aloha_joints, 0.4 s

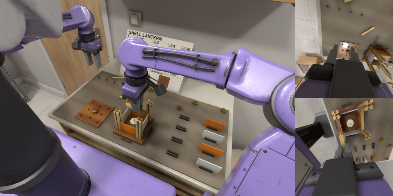R joints 140 15 73 106 -15 -95 20, 351 24 223, 0 -1 -100, 100 -6 0, 11. L joints 140 53 49 89 -25 -114 63, 519 342 217, 0 0 -100, 0 -100 0, 40. Torso joints 725. Base. Camera 39 -136 626, 65 26 -71, 40 -92 3
[2.450, 0.921, 0.848, 1.550, -0.436, -1.981, 1.103, 0.43, 2.440, 0.269, 1.278, 1.842, -0.259, -1.665, 0.350, 0.11, 0.725, 0.000, 0.000, 0.000]

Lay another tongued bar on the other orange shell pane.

[2.451, 0.920, 0.848, 1.550, -0.434, -1.982, 1.105, 0.43, 2.378, 0.152, 1.277, 1.813, -0.348, -1.554, 0.329, 0.00, 0.725, 0.000, 0.000, 0.000]
